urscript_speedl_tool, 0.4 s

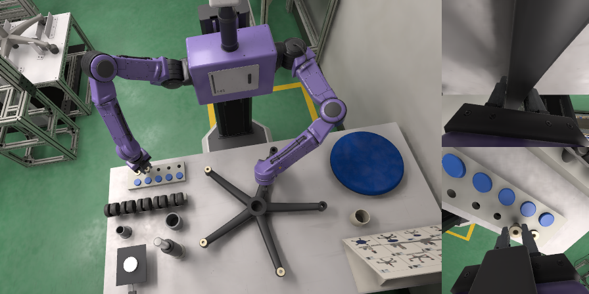R -460 1153 484, 0 100 0, -67 0 -74, 28. L 115 1183 495, 19 83 52, -94 1 34, 36. Base. Camera 1211, -8 89 45, 100 9 0

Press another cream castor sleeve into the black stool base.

speedl(in_tool([0.114, -0.108, -0.112, 0.00, 0.00, 0.00]), a=5) # right
rq_move(255) # right
speedl(in_tool([0.032, 0.202, -0.023, -0.56, -0.01, -0.81]), a=5) # left
rq_move(185) # left
set_base([0.000, 0.000, 0.000])
